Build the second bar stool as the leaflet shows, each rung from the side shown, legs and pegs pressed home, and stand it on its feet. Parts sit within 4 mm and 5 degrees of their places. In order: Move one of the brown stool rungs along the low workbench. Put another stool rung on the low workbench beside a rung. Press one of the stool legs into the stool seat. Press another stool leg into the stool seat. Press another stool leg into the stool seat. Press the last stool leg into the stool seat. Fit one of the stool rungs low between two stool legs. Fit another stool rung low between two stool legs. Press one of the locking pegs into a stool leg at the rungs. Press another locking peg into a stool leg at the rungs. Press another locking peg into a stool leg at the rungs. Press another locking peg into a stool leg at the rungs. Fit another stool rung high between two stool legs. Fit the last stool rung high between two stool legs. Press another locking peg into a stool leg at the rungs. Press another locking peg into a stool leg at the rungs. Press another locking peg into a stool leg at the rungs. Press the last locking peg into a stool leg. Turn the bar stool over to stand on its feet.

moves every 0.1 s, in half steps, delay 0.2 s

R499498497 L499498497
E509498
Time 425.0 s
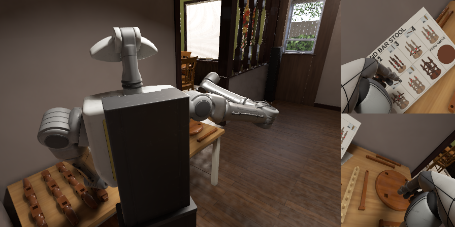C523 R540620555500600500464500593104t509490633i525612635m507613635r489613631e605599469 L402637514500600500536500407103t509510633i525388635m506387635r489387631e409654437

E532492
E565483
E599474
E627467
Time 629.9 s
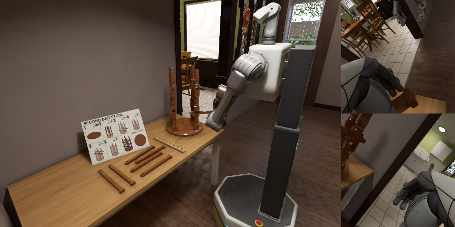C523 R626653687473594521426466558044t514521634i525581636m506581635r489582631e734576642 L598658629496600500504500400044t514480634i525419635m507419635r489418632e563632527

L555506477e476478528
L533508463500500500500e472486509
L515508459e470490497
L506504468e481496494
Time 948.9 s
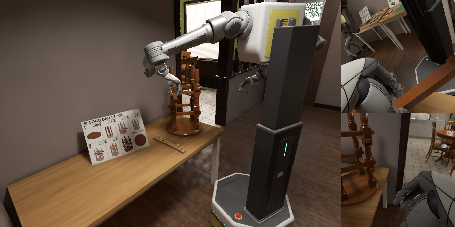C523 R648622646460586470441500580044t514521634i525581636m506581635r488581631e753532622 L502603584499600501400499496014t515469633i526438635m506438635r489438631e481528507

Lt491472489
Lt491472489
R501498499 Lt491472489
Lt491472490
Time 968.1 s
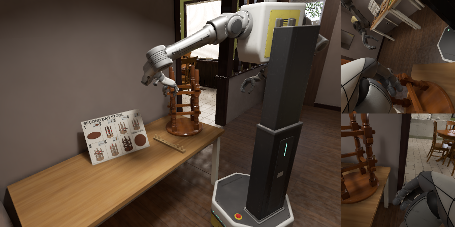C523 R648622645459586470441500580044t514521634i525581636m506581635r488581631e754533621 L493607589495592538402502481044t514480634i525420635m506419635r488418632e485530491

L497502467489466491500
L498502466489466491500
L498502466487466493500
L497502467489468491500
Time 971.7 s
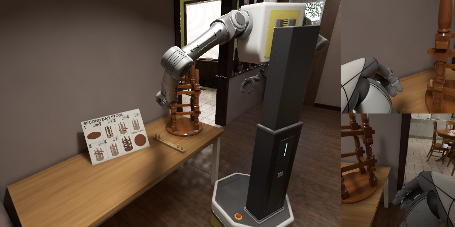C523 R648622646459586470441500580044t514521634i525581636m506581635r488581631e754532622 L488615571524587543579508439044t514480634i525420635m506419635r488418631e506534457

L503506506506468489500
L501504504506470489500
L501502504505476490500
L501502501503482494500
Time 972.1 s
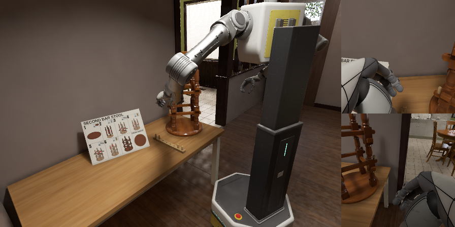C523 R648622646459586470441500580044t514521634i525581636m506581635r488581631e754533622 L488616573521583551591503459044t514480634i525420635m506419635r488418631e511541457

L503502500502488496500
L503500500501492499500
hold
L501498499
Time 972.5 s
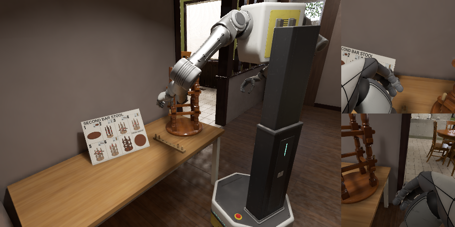C523 R648622646459586470441500580044t514521634i525581636m506581635r488581631e754533622 L488617573519582554595500468044t514480634i525420635m506419635r488418631e513544457

hold
B500500501
B503502509
B507507524
B511512540
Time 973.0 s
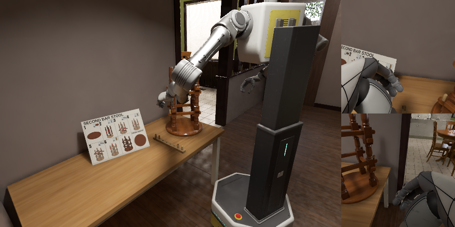C523 R647622646460586470440500580044t514521634i525581636m506581635r488581631e752533623 L488617572517582555595500470044t514480634i525420635m506419635r488418631e514544456

B515516554
B518518565
B520520570
B519520569
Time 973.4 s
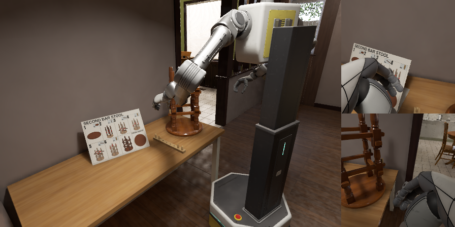C523 R626622649463586465431500572044t514521634i525581636m506581635r488581631e730533641 L477617556511582556598500481044t514480634i525420635m506419635r488418631e518544442

B518519565
B515516555
B511512541
B507507524
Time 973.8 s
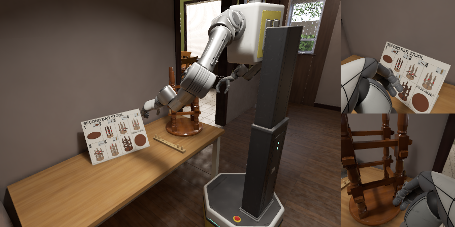C523 R592622648471586459418500557044t514521634i525581636m506581635r488581631e697532660 L464617529500582557600500500044t514480634i525420635m506419635r488418631e526544425

hold
hold
hold
hold
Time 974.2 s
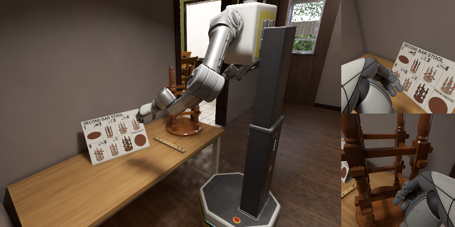C523 R581622646474586457415500552044t514521634i525581636m506581635r488581631e689532663 L461617519496582557600500506044t514480634i525420635m506419635r488418631e528544421

hold
hold
hold
hold
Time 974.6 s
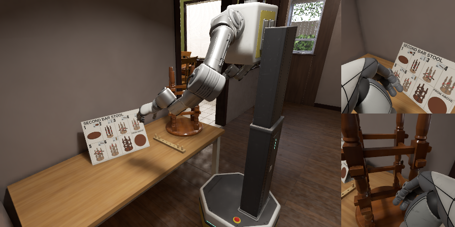C523 R582622646474586457415500553044t514521634i525581636m506581635r488581631e689533664 L461617520496582557600500506044t514480634i525420635m506419635r488418631e528544421

hold
R502498499 L502500499
Re500500504 L502506499e498508501
Re499500509 L502514499e498516501
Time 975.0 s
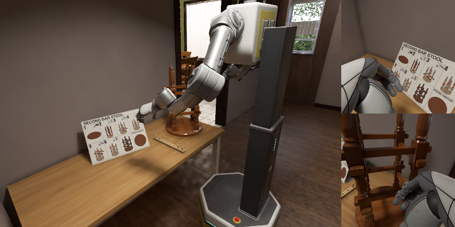C523 R582622646473586457415500553044t514521634i525581636m506581635r488581631e689532663 L461617520496582557600500506044t514480634i525420635m506419635r488418631e528545421

Re500500511 L501522497e500524500
R502496499e501500513 L501528497e500530500
Re501502513 L502534499e498536501
Re501502513 L502538499e498540501
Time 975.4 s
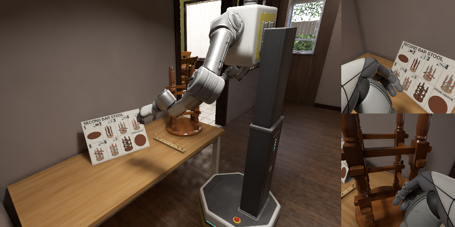C523 R582622646474586457415500553044t514521634i525581636m506581635r488581631e689533665 L461621520496582557600500506044t514480634i525420635m506419635r488418631e528549421

Re499502513 L500538500e498540501
Re498504512 L502536499e498538501
Re499504509 L502532499e500534500
R502500499e498504507 L501526497e500528500
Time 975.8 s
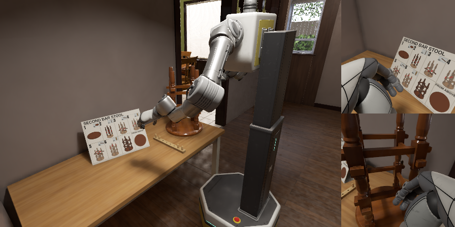C523 R582622647473586457415500553044t514521634i525581636m506581635r488581631e689533668 L461629520496582557600500506044t514480634i525420635m506419635r488418631e528557421

Re500504504 L501518497e500520500
L502512499e498512501
hold
hold
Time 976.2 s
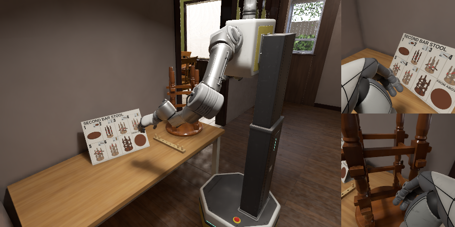C523 R582622646474586457415500553044t514521634i525581636m506581635r488581631e690534669 L461634520496582557600500506044t514480634i525420635m506419635r488418631e528562421

hold
R499502498 L501502497
R499512498e498512501 L501510497e500512500
R502524499e498526501 L502524499e500526500
R502538499e500538500 L502538499e500540500
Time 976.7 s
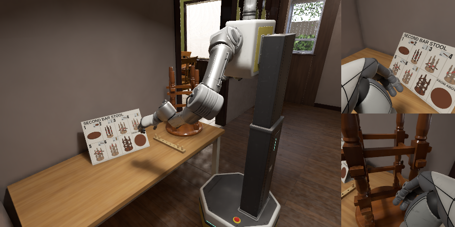C523 R582623646474586457415500553044t514521634i525581636m506581635r488581631e689535669 L461635520496582557600500506044t514480634i525420635m506419635r488418631e528563421

R502548499e501550497 L500548500e503550503
R502552499e501554497 L500552500e504552505
R502544499e500544500 L502544499e501544502
R502540499e498540501 L501538497e499540498
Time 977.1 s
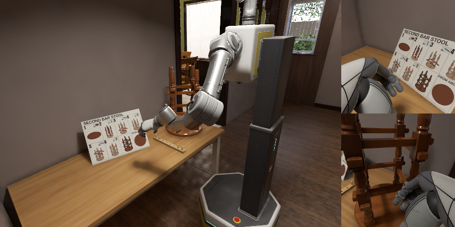C523 R582631646474586457415500553044t514521634i525581636m506581635r488581631e689544668 L461644520496582557600500506044t514480634i525420635m506419635r488418631e528572422

R502542499e500544500 L501542497e500542500
R502540499e500542500 L501542497e500542500
R502538499e500540500 L502538499e500540500
R502538499e500540500 L502538499e500540500
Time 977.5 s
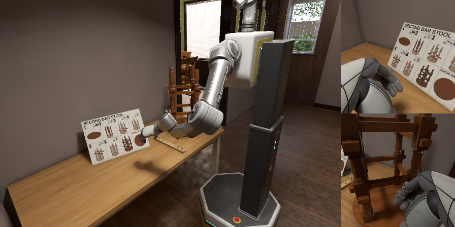C523 R582641647473586457415500553044t514521634i525581636m506581635r488581631e689553668 L461654520496582557600500506044t514480634i525420635m506419635r488418631e528581422

R501538497e498540501 L502538499e497540499
R501542497e498544501 L501542497e498544501
R502544499e500544500 L501542497e500544500
R502538499e500540500 L500538500e497540499
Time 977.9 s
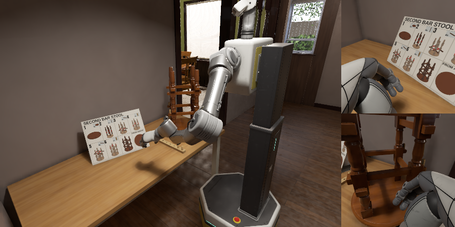C523 R582649646473586457415500553044t514521634i525581636m506581635r488581631e689562669 L461661520496582557600500506044t514480634i525420635m506419635r488418631e528590422

R502528499e500530504 L500528500e492532497
R502514499 L502514499
hold
L502498499
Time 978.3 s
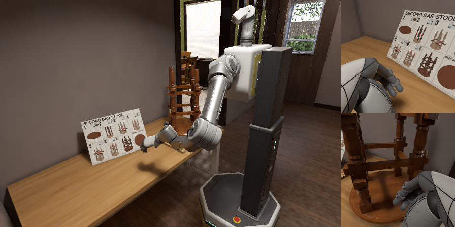C523 R582656647474586457415500553044t514521634i525581636m506581635r488581631e689568669 L461669520496582557600500506044t514480634i525420635m506419635r488418631e528596421

hold
hold
hold
E488500
E463500
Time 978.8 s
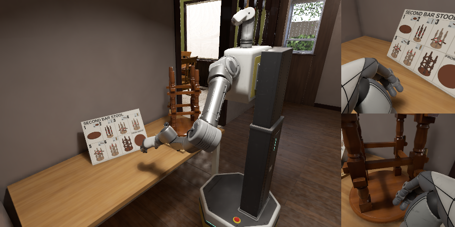C523 R582656647474586457415500553044t514521634i525581636m506581635r488581631e689568669 L461669520496582557600500506044t514480634i525420635m506419635r488418631e528596421

E436500
E422500
E432500
hold
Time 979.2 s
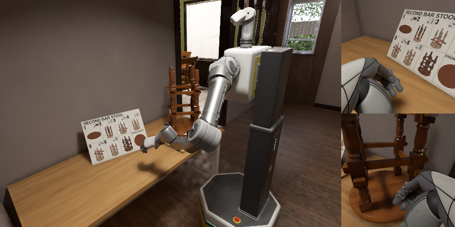C523 R582656646474586457415500553044t514521634i525581636m506581635r488581631e689568669 L461669520496582557600500506044t514480634i525420635m506419635r488418631e528596421

hold
hold
hold
hold
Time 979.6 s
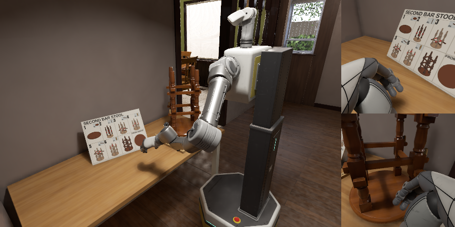C523 R582656646474586457415500553044t514521634i525581636m506581635r488581631e689568669 L461669520496582557600500506044t514480634i525420635m506419635r488418631e528596421

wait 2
Li500498501m500501500
Lt499506501i499491502m499509496r500505499
Lt497517501i496481502m499527478r499520488
Lt496522500i494478500m500530460r500538464
Lt496524498i494481498m501522455r501533452
Li495486496m501509471r502516456
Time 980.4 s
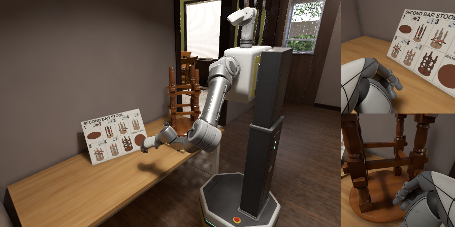C523 R582656646474586457415500553044t514521634i525581636m506581635r488581631e689568669 L461669520496582557600500506055t511494636i521401638m505445614r488441617e528596421

Lm501502485r501503478
Lm500501494r500499490
Lm500500496r500499496
L502500506t501495500i500501500
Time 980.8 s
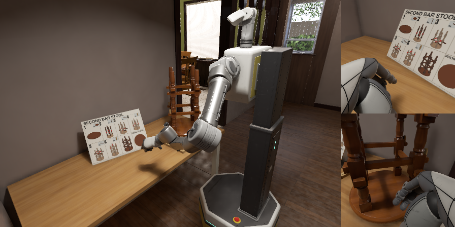C523 R582656646474586457415500553044t514521634i525581636m506581635r488581631e689568669 L461669520496582557600500506071t509509633i516392635m507453582r489457575e528596421

L504502520t501492501i500504500
L507504542500498500500t502489501i500507500
L509506561500496500500t502490500i500505499
L509506577500494500500t502490500e477554550
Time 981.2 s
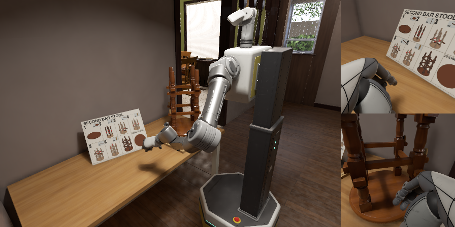C523 R582656646474586457415500553044t514521634i525581636m506581635r488581631e689568669 L462669524496582557600500507060t510502634i516398637m506453581r489456572e527599424

L512510589499494501500t502490500i500504499e475562562
L512510599499494501500t502490500i500507499e476568572
L511506603500494500500t502490500i500510500e478568581
L509504601500496500500t502490500i500511500e481564584
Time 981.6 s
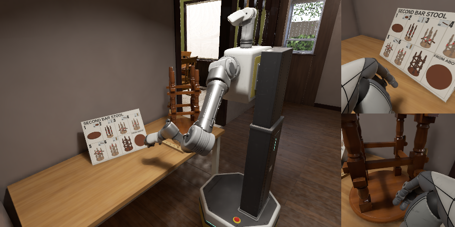C523 R582656647474586457415500553044t514521634i525581636m506581635r488581631e689568669 L463671540493582557599501510046t512491634i517403636m506453581r489456572e522612436

L510506598500496500500t502491500i500511500e486560587
L511506597500494500500t501492500i499511500e489558593
L510506598500494500500t501493500i500511500e490554597
L510506598501494501500t501494500i500507500e492548600
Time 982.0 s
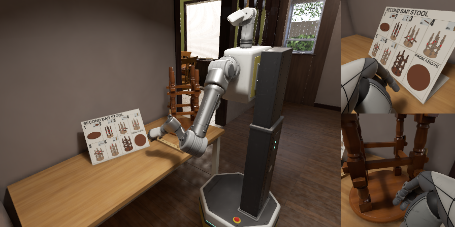C523 R582656647474586457415500553044t514521634i525581636m506581635r488581631e689568669 L465673563491582556599501515026t514478634i516419636m506453581r489456572e519625454

L511508600500494503500t500498500i500506500e495542603
L512508599499494501500t501498500i500504500
L511506594500494500500t500501500i500502500
L511514579t500494499i500507498m500500499r500500499
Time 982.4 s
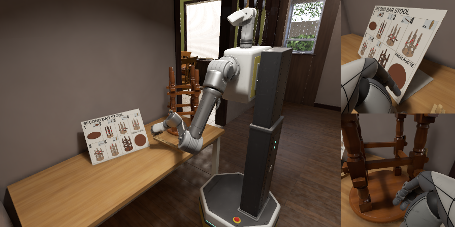C523 R582656647474586457415500553044t514521634i525581636m506581635r488581631e689568669 L467675582488582556598502518017t515473634i516426636m507453580r489456572e519634475

L507532553500498500500t500499500i500501500m500499500e505514560
L501544528i500501500e503508537
L499542508t500496499i501505499m500500499r500500499e505506517
L500530497t500499500i499499500m500501500r500501500e505504506
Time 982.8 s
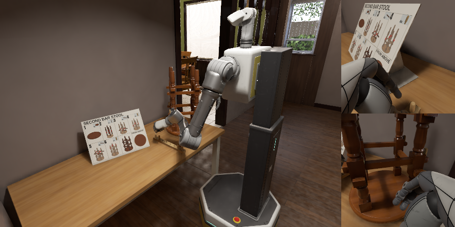C523 R582656647473586457415500553044t514521634i525581636m506581635r488581631e690568669 L469680597487582555598502521013t515471634i517430635m507453580r489456571e520638489

L500514494i499498500r500500501e503502500
Lm500500501r500500501e501500501
hold
hold
